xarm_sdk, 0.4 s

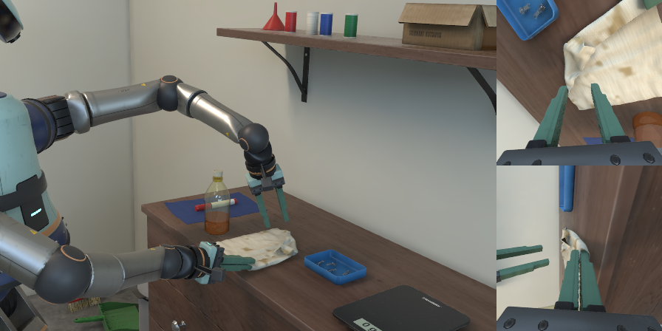R 523 218 17, 61 74 -28, -21 -19 -96, 2. L 564 348 79, 22 29 -93, -89 -33 -31, 36. Camera 727 -935 581, -17 95 -28, 98 19 3
right.set_servo_cartesian([522.8, 218.1, 16.8, -106.4, 1.9, -40.3])
right.set_gripper_position(19)
left.set_servo_cartesian([564.0, 348.1, 79.0, -161.5, 10.4, -66.0])
left.set_gripper_position(381)

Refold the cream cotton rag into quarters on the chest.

right.set_servo_cartesian([522.8, 217.7, 14.5, -106.8, 2.0, -40.5])
right.set_gripper_position(0)
left.set_servo_cartesian([564.3, 329.6, 75.8, -153.0, 6.1, -51.5])
